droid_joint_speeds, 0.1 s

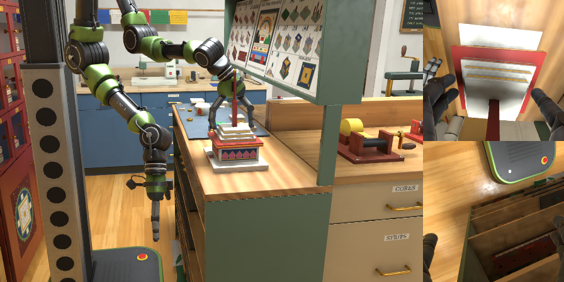R joints 45 -17 75 -32 -45 -103, 229 -388 744, 8 20 -98, 19 96 21, 126, tips 0 -88 137, 12 87 138, -12 87 138. L joints -53 23 68 -28 -61 -116, 469 -244 978, -1 -20 -98, 100 0 -1, 108, tips 0 65 145, 12 -63 146, -12 -59 147. Torso joints 816. Base. Camera 202 -1360 1277, 17 94 -30, 98 -18 1

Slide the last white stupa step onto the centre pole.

[0.00, 0.00, 0.00, 0.00, 0.00, 0.00, 0.00, 0.000, 0.000, 0.000, 0.000, 0.000, 0.000, 0.000, 0.000, 0.000, 0.00, 0.00, 0.00, 0.00, 0.00, 0.00, 0.17, 0.000, 0.000, 0.000, 0.000, 0.000, 0.000, 0.000, 0.000, 0.000, 0.000, 0.000, 0.000, 0.00]
